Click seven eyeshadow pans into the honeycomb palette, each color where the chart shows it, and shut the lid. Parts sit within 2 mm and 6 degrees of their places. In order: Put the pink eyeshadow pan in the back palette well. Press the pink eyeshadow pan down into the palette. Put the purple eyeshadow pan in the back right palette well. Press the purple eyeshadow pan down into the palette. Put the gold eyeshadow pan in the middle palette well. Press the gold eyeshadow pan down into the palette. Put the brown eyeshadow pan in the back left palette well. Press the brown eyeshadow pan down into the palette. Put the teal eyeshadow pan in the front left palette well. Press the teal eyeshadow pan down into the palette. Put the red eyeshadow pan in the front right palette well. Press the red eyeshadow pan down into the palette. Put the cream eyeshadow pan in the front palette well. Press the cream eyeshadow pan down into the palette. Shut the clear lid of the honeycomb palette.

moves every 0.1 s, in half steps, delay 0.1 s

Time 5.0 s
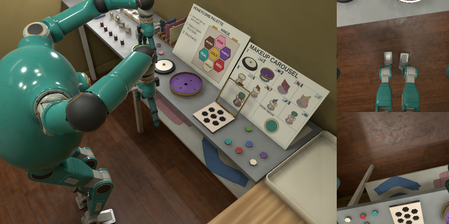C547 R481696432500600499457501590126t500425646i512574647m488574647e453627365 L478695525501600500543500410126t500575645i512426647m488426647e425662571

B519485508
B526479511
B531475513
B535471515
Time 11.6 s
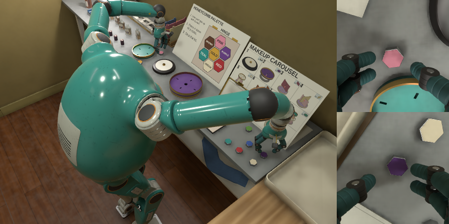C547 R601751427498600499402498519042t500470645i512529646m488529646e562645388 L489753611501600501452502412041t500530646i512472646m488472646e420678585

L498526499
L500516500
hold
L499502502
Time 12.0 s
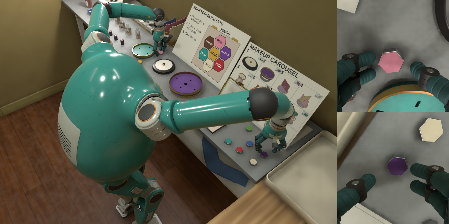C547 R601751427498600499402498519042t500470645i512529646m488529646e562645388 L488758611501600501452502412041t500530646i512472646m488472646e420680585

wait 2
Lt500496500i500504500m500504500
L502502501t500488500i500512500m500512500
Lt500493498i500505499m500505499
Lt500482494i500513496m500513496
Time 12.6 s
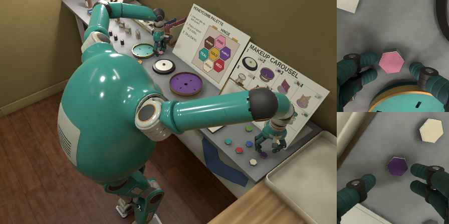C547 R601751427498600500402498519042t500470645i512529646m488529646e562645388 L488758612501600501452502412029t500524646i512478647m488478647e420680585

Lt500473488i500520492m500520492
R500500500 Lt500474488i500522492m500521492
Li500524491m500514495
L500498500t500480491m500511497
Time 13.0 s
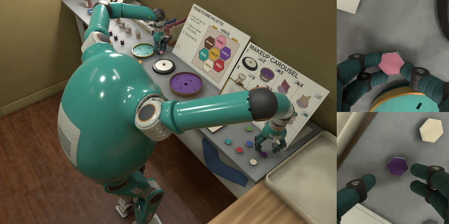C547 R601751427498600499402498519042t500470645i512529646m488529646e562645388 L488758612501600501452502412015t500516643i512479646m488488643e420680585

L500494500t500486495i500519494m500505499
L500476500
L502454494500498500500t500486495i500518494
L516436469500492500500t500487494i500517494m500505498
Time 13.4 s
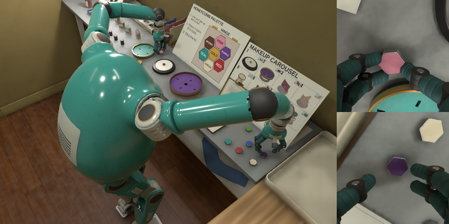C547 R601751427498600499402498519042t500470645i512529646m488529646e562645388 L488756612501600501452502412016t500517644i512479646m488488644e420679585

L534434439500484500500t500487495i500516495m500504499
L548452415499476502500t500488495m500503499
L556476398499472502500t500489496i500515495
L560490391500470500500m500503499
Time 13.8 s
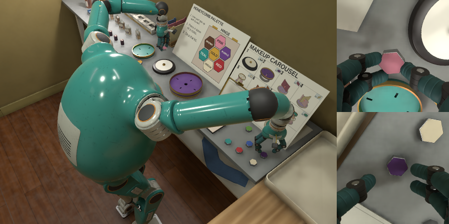C547 R601751427498600499402498519042t500470645i512529646m488529646e562645388 L496743597501600502465502406017t500517644i512479646m488487644e423675586

L560492391500470500500t500490496
L560492389499470502500i500514495m500502499
L562494390497468501500
L562494392498468499500t500491496
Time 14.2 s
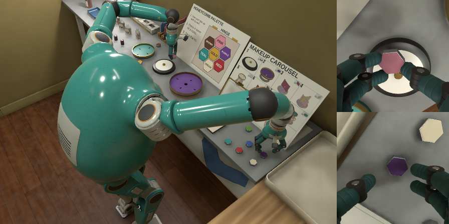C547 R601751427498600499402498519042t500470645i512529646m488529646e562645388 L509741573500600502486502401017t500517644i512479646m488487644e438679585

L560492391500470500500
L560492391500470500500e594508475
L560492391500470500500t500490496
L560492391500470500500
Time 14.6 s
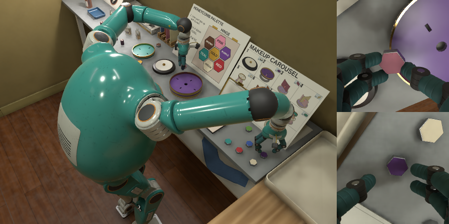C547 R601751427498600499402498519042t500470645i512529646m488529646e562645388 L522740549500600502509502400017t500518644i512479646m488487644e458682580

L562494392500470500500t500489496i500515495m500503499
L562494392501470498500
L562498392501472498500
L564506392500478500500
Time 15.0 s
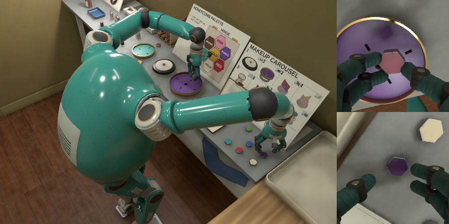C547 R601751427498600499402498519042t500470645i512529646m488529646e562645388 L535738525500600502531502405017t500518644i512479646m488487644e479684567

L567518393500484500500
L568530398501490498500t500488496i500516495m500504499
L567536402t500486495i500517494m500505498
L561536412t500484493i500519493m500507497
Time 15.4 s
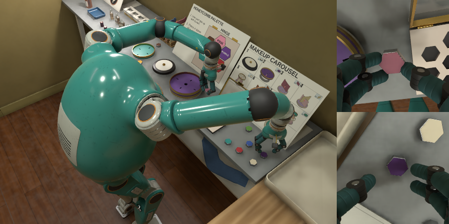C547 R601751427498600499402498519042t500470645i512529646m488529646e562645388 L550743502499600502541502409017t500518644i512480646m488488644e496687547

L553532425
L540524448m500506498
L525514466t500485494
L513506485t500488495i500517494m500504499
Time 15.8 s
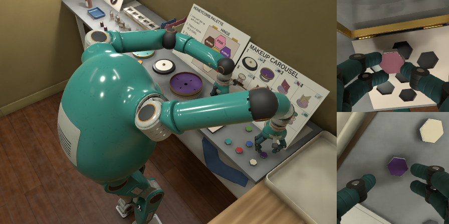C547 R601751427498600499402498519042t500470645i512529646m488529646e562645388 L560749488499600502541502409016t500517644i512480646m488488644e503689533

L504502495t500491497i500514495m500501500
hold
Lt500491497
L499502502t500491497
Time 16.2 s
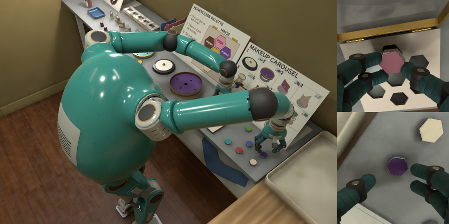C547 R601751427498600499402498519042t500470645i512529646m488529646e562645388 L561750486500600502541502409017t500518644i512480646m488488644e503689532

L497514501500496500500
L495526503501494498500t500492497i500513496m500500499
L497524501
L499514502i500512496
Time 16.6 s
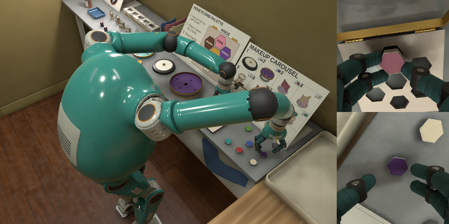C547 R601751427498600499402498519042t500470645i512529646m488529646e562645388 L560753487501600502543502410017t500518645i512480646m488487644e503691533

L500508500t500491497i500513496m500501500
L500506500t500490496i500514495m500502500
Lt500489495i500515494m500504499
Lt500487495i500517494m500505498
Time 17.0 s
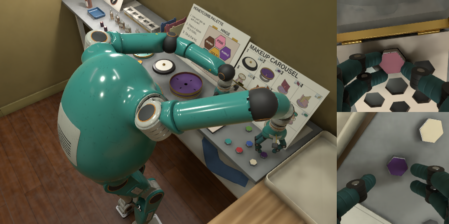C547 R601751427498600499402498519042t500470645i512529646m488529646e562645388 L561755487501600502543502410017t500518644i512479646m488487644e502692533

Lt500486494i500518493m500506498
L500504500502500501500t500484494i500519493m500507498
Lt500483493i500521492m500508497
Lt500487495i500516495m500506498
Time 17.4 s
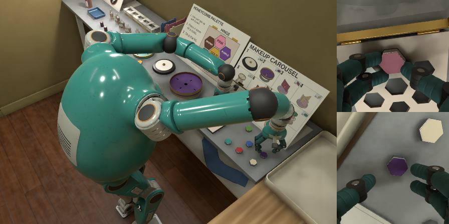C547 R601751427498600499402498519042t500470645i512529646m488529646e562645388 L561755487501600502543502410016t500517644i512480646m488488644e503692532

L499502502t500496499i500506499m500502500
L499500502t500501500i500499500m500499500
Lt500502500i500498500m500498500
Lt500503500i500497500m500496500
Lt500504500i500496500m500495500
